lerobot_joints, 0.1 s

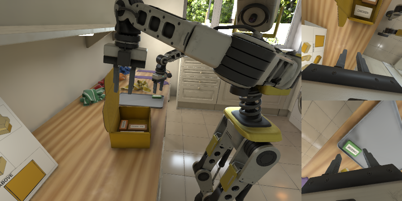R joints 80 83 -98 109 -101 70 -115, 376 -417 59, 9 -3 -100, 60 80 3, 66. L joints 105 42 -85 81 95 -102 -51, 519 242 306, 11 0 -99, -99 1 -11, 30. Torso joints 451. Base. Camera 448 740 487, -2 -92 -40, -100 1 2
{"right_j1.pos": 79.6, "right_j2.pos": 83.3, "right_j3.pos": -97.7, "right_j4.pos": 108.7, "right_j5.pos": -101.3, "right_j6.pos": 69.8, "right_j7.pos": -115.0, "right_grip.pos": 60, "left_j1.pos": 105.0, "left_j2.pos": 42.3, "left_j3.pos": -84.5, "left_j4.pos": 81.4, "left_j5.pos": 94.8, "left_j6.pos": -101.8, "left_j7.pos": -50.9, "left_grip.pos": 27, "t1.pos": 450.7, "forward.pos": 0.0, "left.pos": 0.0, "turn_left.pos": 0.0}

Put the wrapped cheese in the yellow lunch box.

{"right_j1.pos": 78.7, "right_j2.pos": 82.4, "right_j3.pos": -97.3, "right_j4.pos": 107.4, "right_j5.pos": -100.8, "right_j6.pos": 70.1, "right_j7.pos": -106.0, "right_grip.pos": 60, "left_j1.pos": 105.0, "left_j2.pos": 42.3, "left_j3.pos": -84.5, "left_j4.pos": 81.4, "left_j5.pos": 94.8, "left_j6.pos": -101.8, "left_j7.pos": -50.9, "left_grip.pos": 27, "t1.pos": 450.7, "forward.pos": 0.0, "left.pos": 0.0, "turn_left.pos": 0.0}
